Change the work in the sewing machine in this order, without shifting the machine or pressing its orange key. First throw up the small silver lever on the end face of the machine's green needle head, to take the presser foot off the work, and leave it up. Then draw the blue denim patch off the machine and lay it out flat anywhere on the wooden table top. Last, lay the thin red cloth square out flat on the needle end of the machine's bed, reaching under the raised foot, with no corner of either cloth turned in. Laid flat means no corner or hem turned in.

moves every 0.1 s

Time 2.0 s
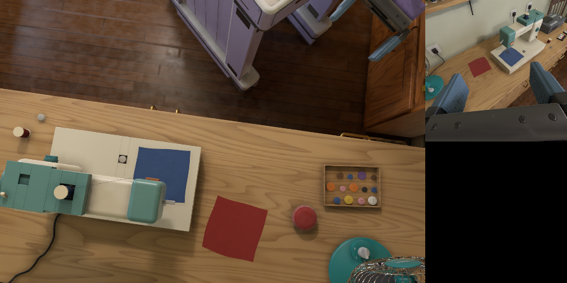C584 R564657313433534434427485567094e568574422

R500499501500500500460
R496503498500501500460
R490510492500502499460
R484519485499503499460
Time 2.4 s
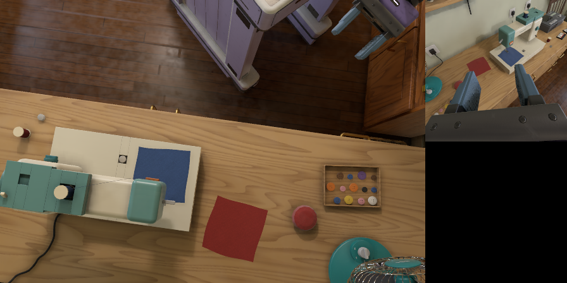C584 R561660310432534436428486568044e569574418

R478526479499504498460
R474530475499504498466
R472532473499504498500
R472533473499505498500
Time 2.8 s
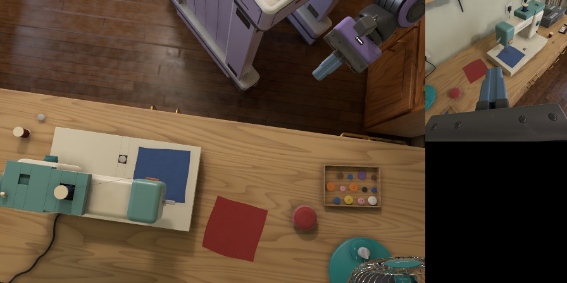C584 R549674299428535440433489573000e573577399

R473533473499505498500
R473533473500505498500
R472533473499505497500
R472532474499505497500
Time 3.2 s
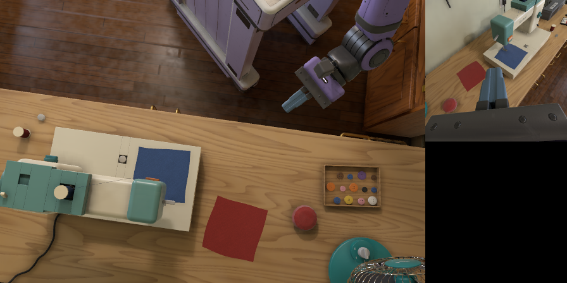C584 R537689286425537445439492579000e574584376

R473532474499505498500
R473532474499504498500
R473533473499504498500
R473532473499505498500
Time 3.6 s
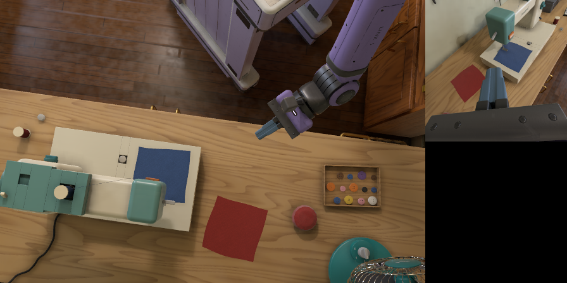C584 R525704273422539451444494583000e572595357

R473532474499505498500e487530462
R473532474499505498500
R473532473499505497500
R473533473499505497500
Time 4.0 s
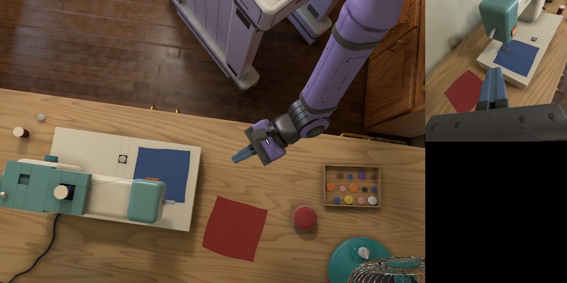C584 R513719261420541457451497587000e567609340

R473532474499504498500
R474530475499504498500
R477528476499504498500
R481523480499504498500
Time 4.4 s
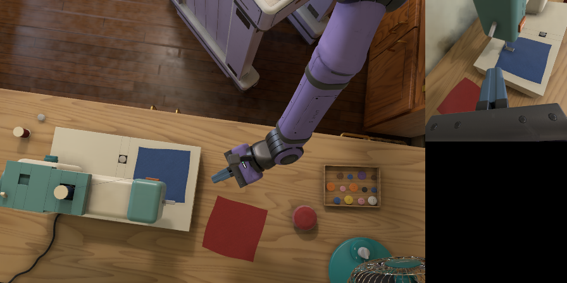C584 R501733250418543462457500590000e562625327

R487515487
R494507494500501500500
R498501498
hold
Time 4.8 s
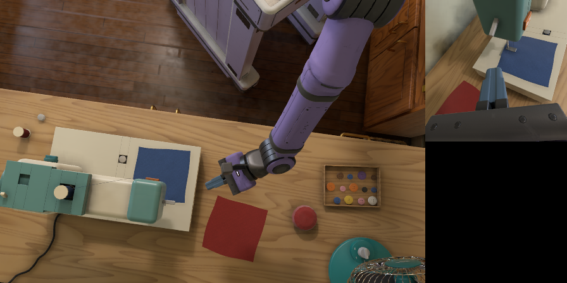C584 R499736246418544463459500591000e560631324

hold
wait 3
R501497503
hold
hold
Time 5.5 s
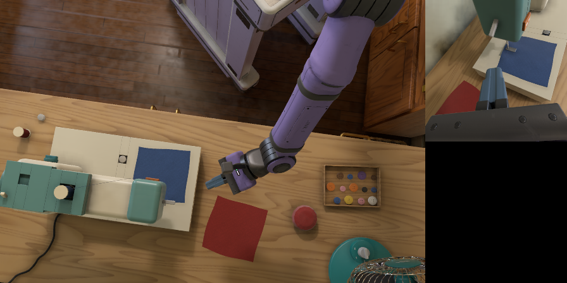C584 R499736247418544463459500591000e560630324

hold
R493506497e492508496
R485514492
R479521489
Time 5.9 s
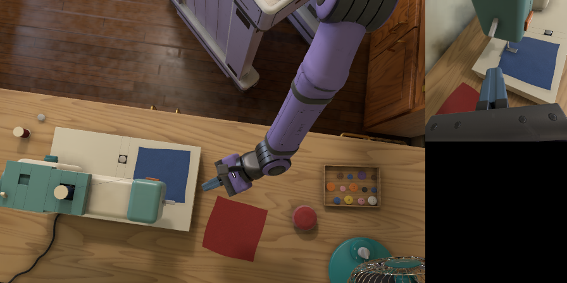C584 R496738246418544463459500591000e557634322

R477523488
R475521488
R475515488
R476508490
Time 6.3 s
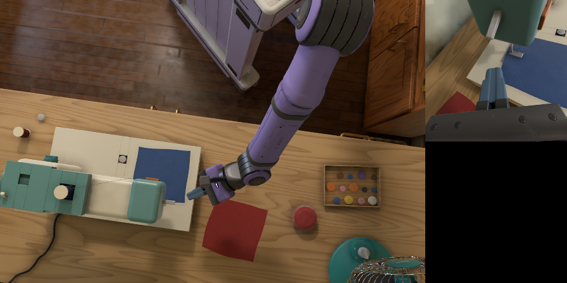C584 R485749239418544463459500591000e551645317

R477501492
R480495493
R483489495
R491485497e491493504
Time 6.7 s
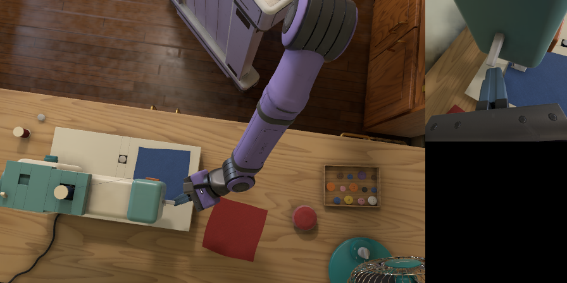C584 R476748235418544463459500591000e546648317

R497481500
R500480502
R499481501
R500489501
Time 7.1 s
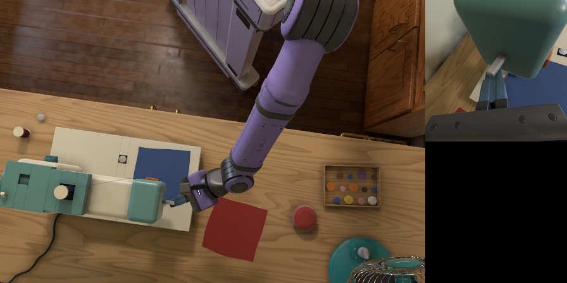C584 R475741235418544463459500591000e545643319

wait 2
R500499501
hold
R500498502
R506499506
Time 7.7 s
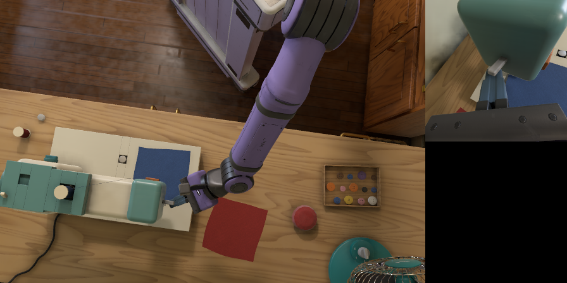C584 R475740235418544463459500591000e545643319

R516500513
R520503519500498499500
R516505522501495499500
R510506519502490498500
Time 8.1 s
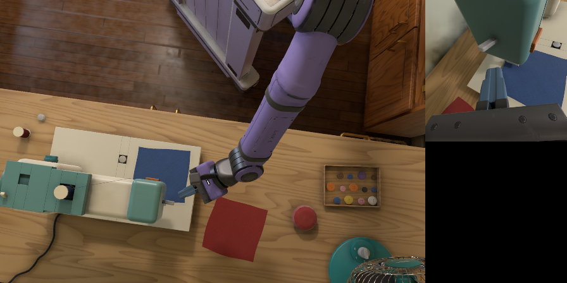C584 R482742242420545460455500590000e550638321

R504506514504486497500
R499505512504484497500
R498506511504483497500e472490512
R497506511504482497500
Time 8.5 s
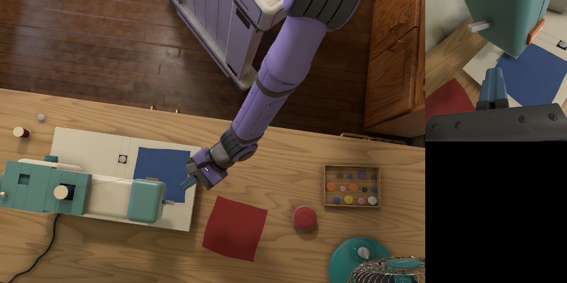C584 R483745246431550448438497579000e542633325

R496506511504482497500
R496506511504483497500
R496505510503484497500e458496520
R497505510503486497500e444500527
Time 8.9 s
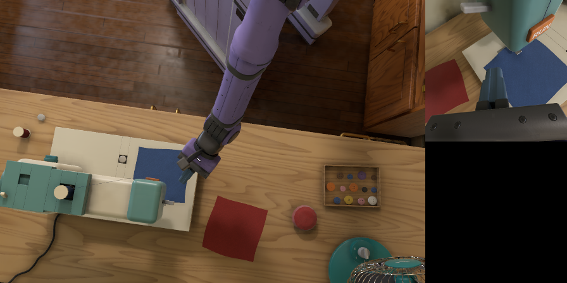C584 R481749251451557434418496557000e526630332

R496504509503488498500e432506535
R496503507502489498500e431512538
R497501506501490498500e437516538
R497502508502489498500e440521540
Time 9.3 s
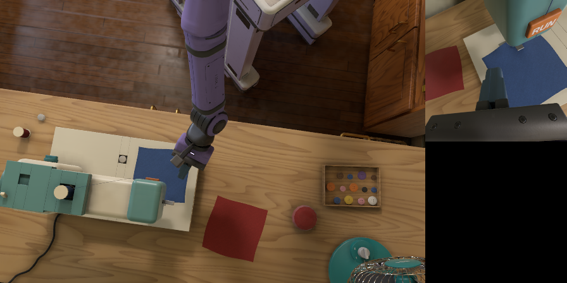C584 R480751254464561429410496543000e499634347

R496503510503486498500e439527545
R495504511503484497500e445529545
R495504512503484497500e457526539
R496504511503485497500e470520530
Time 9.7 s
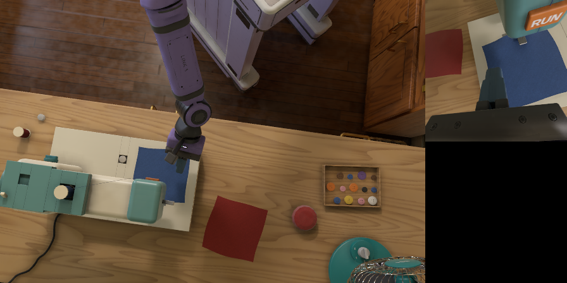C584 R479754259482566427402498522000e477644365

R497503509502488498500e481514520
R498501506501492499500
R499500503500496499500
hold
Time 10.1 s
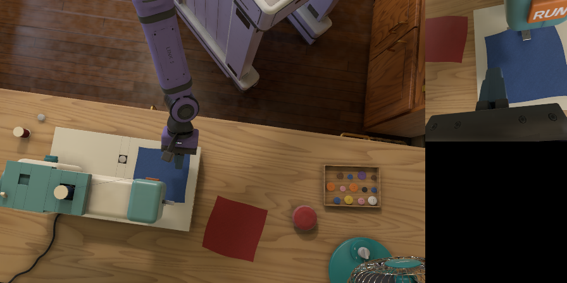C584 R478755261493568427400500509000e472648371

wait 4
R501499501
hold
hold
R496506494500500500540e498510495
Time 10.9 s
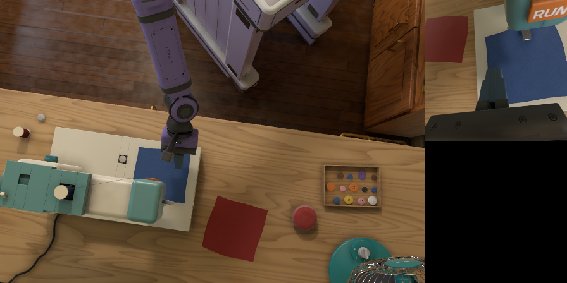C584 R478755261494568427400500509000e471649371

R492513488500500500540e496520492
R492517487500500500540e495524492
R492516488500500500537e495524493
R495514492e495521496
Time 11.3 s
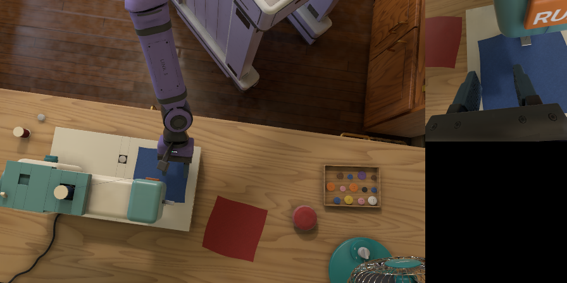C584 R475761256494568427400500509050e470658368

R497512497e495518498
R499511500e495516500
R500511501e495515501
R500506501
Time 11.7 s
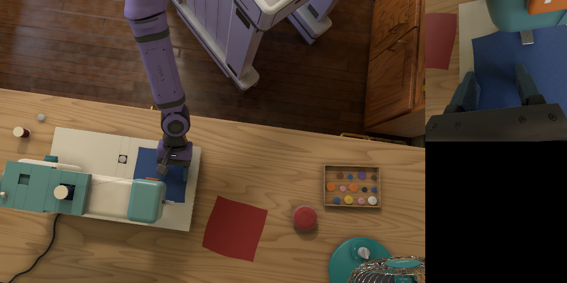C584 R474767254494568427400500509056e468665367

hold
hold
R500503501500501500490
R500503501500501500490
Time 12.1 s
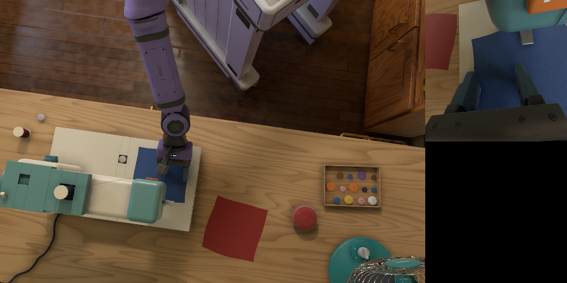C584 R474767253494568427400500509046e467665368

R500503502500500500490
R500503502501500500490
R500503502501500500490
R500503502500500500490
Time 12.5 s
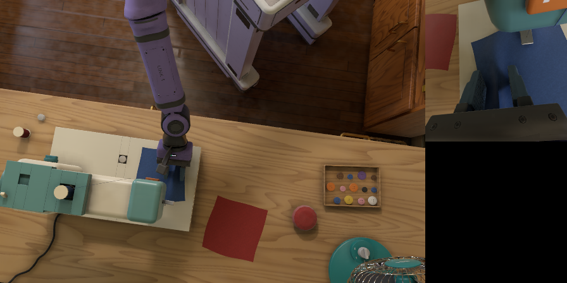C584 R474767254494568427400500509031e468665368

R500503501500500500490
R500503501501500501490
R500503501501500501490
R500503502500500500492
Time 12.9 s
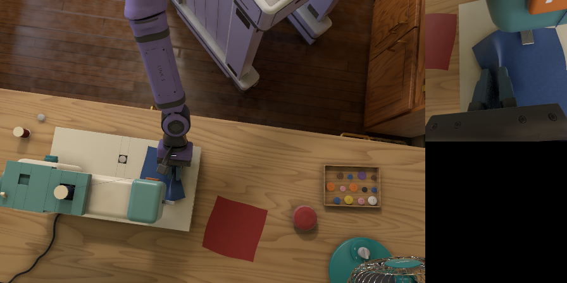C584 R474767253494568427400500509012e468665367

R499503502500500500494
hold
hold
hold
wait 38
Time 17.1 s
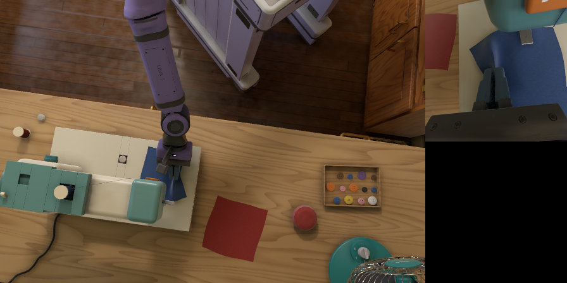C584 R474767254494568427400500509004e467665368

R510501501e499503499
R520498500e499504500
R525495500e499504501
R526492501e499503501
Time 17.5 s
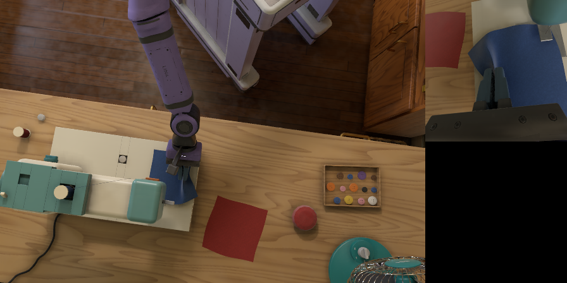C584 R482766253493568427400500509003e467666368

R527490503e500500501
R527490506500501500500
R530488511
R533487516500501500500
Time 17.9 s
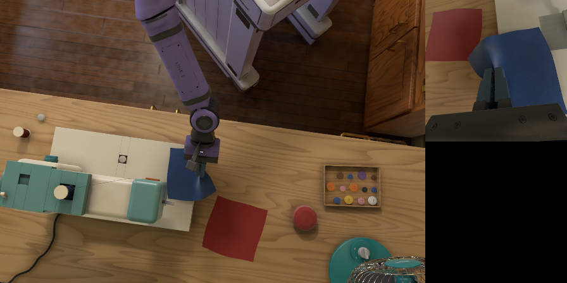C584 R495762257493568427401500510003e467665369

R534486519500502500500
R533487520500502500500
R526489516
R518493511500501500500e499500502
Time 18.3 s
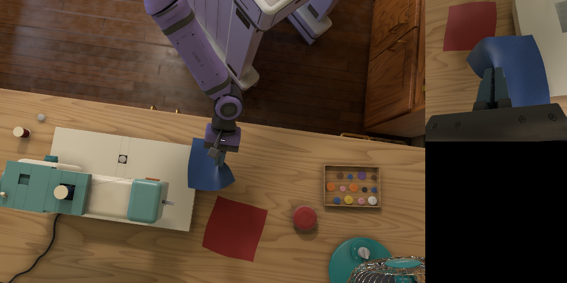C584 R506758263491568428401500512003e467661370

R510495506e498502502
R503498503e499501501
hold
hold
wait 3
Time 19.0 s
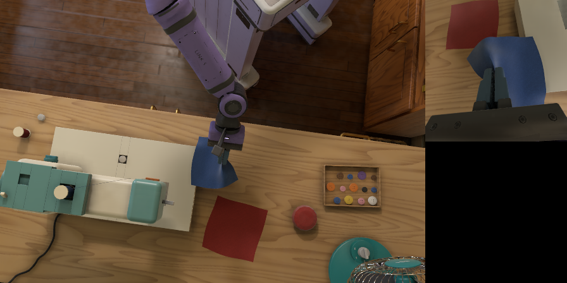C584 R509757265490568428401500513003e467662371

R499498502
hold
hold
hold
R509506500
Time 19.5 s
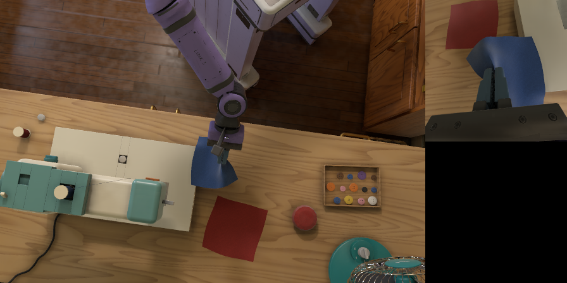C584 R509757265490568428401500513003e467662371

R519513498
R524518497
R525518498
R527519498
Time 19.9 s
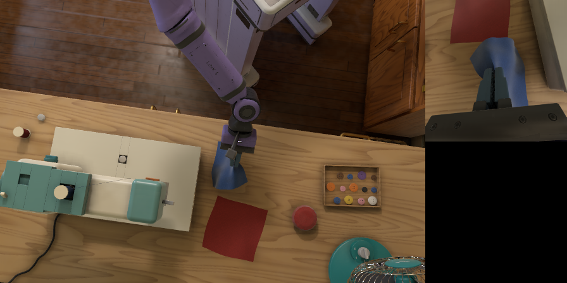C584 R519766263490568428401500513003e468670364

R528520498
R527519497e507527483
R527519497
R526519498
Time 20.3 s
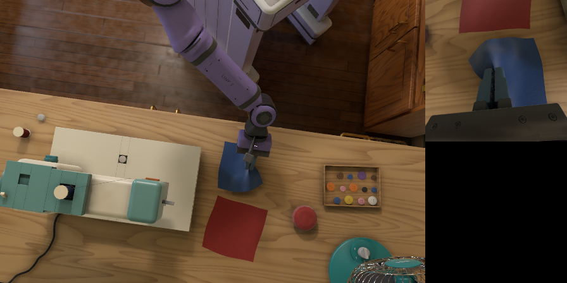C584 R531775261491568428401500513003e472681356

R525519498
R517518499
R507516501
R500515502e499518501
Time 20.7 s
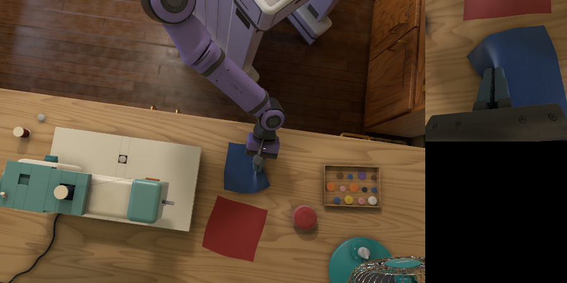C584 R537782261490568428401500513003e476689350

R496513502e497516504
R496507501e498508502
Re500503500
hold
R498505501
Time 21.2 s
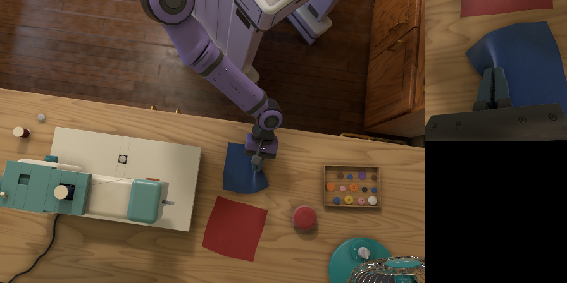C584 R537785261491568427401500513003e475693351

R498505501500501500540
R498505501500501500540
R498505501501500501540
R499505501501500500540
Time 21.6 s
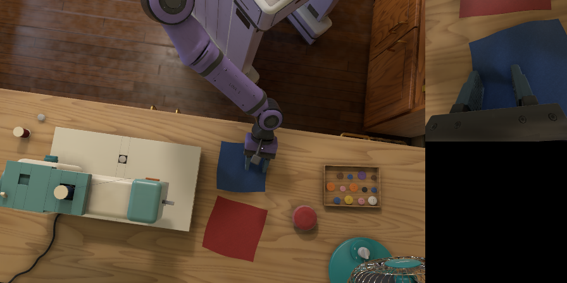C584 R536785261490568427401500513054e475693352

R499505501501500500540
R501505501501500500521
hold
hold
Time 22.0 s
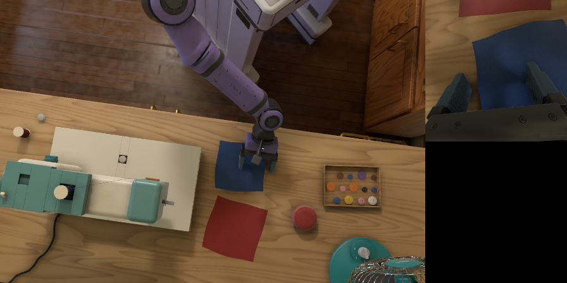C584 R536785261489568427401498513085e475692351

R499504501
R499504501500500498500
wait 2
R499492501
R498480500
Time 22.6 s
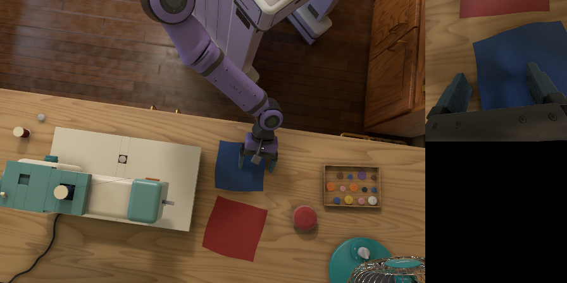C584 R536783261490568427401499513085e475691351

R495470493501501498500e500475502
R491468485502502499500
R484475473503503499500
R478484463505504499500e515476486
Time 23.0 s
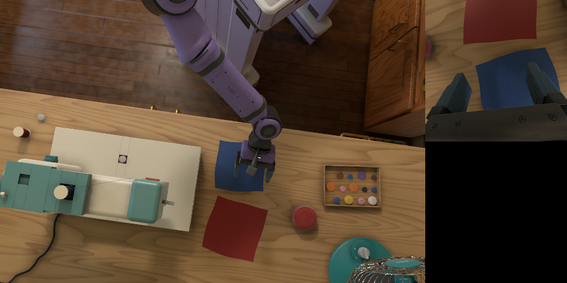C584 R530772252488571431401500517085e477678349

R474488459506504498500e518480483
R474489460506504498500e521482481
R474489459505505499500e524484479
R474489459505505499500e525489478
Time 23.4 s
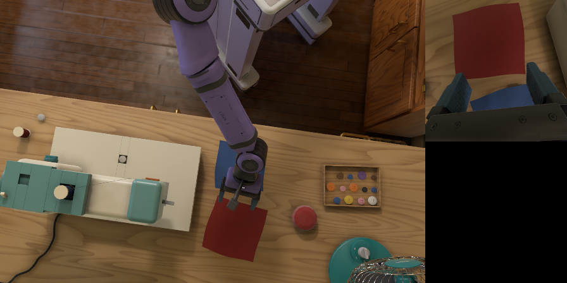C584 R519768233486577438403501524085e487671341

R475488461505504499500e524495480
R477489464505504499500e520503482
R482491472504503500500e514508486
R488494481502502500500
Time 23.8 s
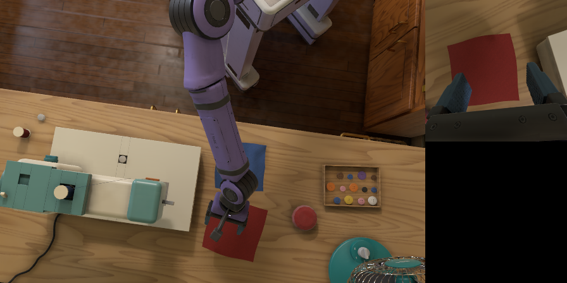C584 R509765218484582445404500528085e495671333

R494497492
R498498499500501500500
R500498501
hold
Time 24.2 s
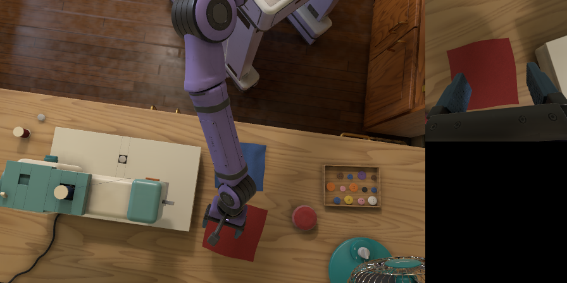C584 R508764216483582445404500530085e497672332

hold
R500498502
R500503500500500500481
R500513497
R500521495
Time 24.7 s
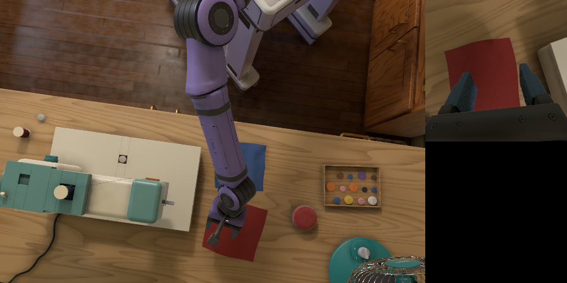C584 R509769215483582445404500530066e497675331

R500525494e506525492
R500526494e506526493
R500525495e507524493
R500520496e506519494
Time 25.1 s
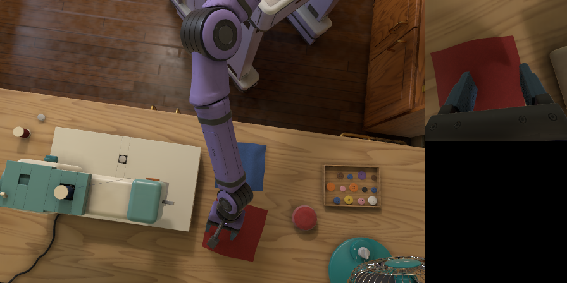C584 R508780212483582445404500530066e500685328

R500515498e505515496
R501512500e503511497
R500511501e503510498
R500508501e502508499
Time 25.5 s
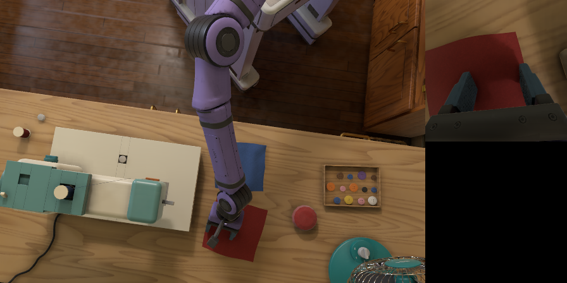C584 R508786211483582445404500530066e502690326

R500504502
hold
hold
R500504502500500499490
R500504502500500499490
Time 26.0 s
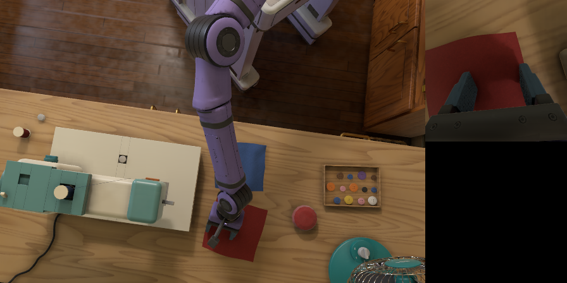C584 R508786211483582445404499529061e502691326

R500504501500500499490
R501504501500500499490
R501504501500500499490
R501504502500500499490
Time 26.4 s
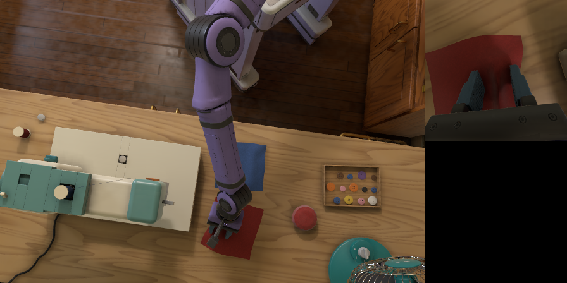C584 R508786211483582445404500530042e502691326

R501504502500500500490
R501504501500500500490
R502504501500500499490
R501504502500500499490
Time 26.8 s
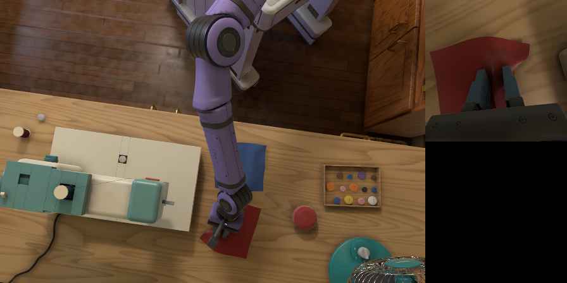C584 R508786211483582445404499530023e502691326

R501504502500500499490
R501504502500500499491
R501504501500500500493
R501504501500500500495
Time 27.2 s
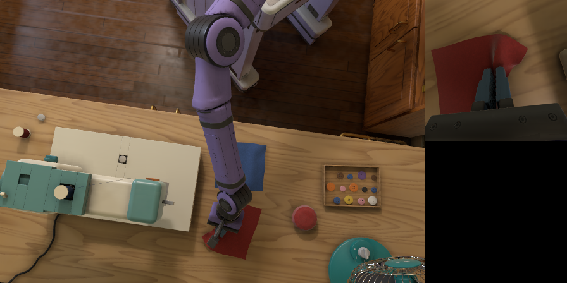C584 R508786211483582445404500530006e502691326

hold
R500504502
hold
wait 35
R503494501
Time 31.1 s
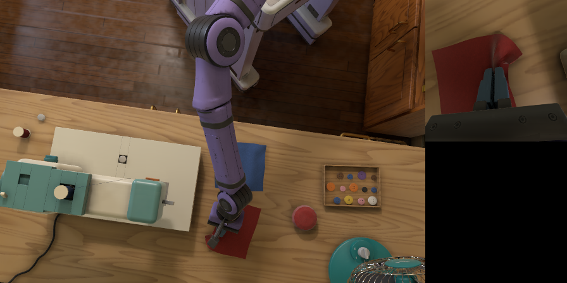C584 R508786211483582445404500530002e502690326

R507483500
R509473498e500484501
R510469498e499483501
R509467498e500480501
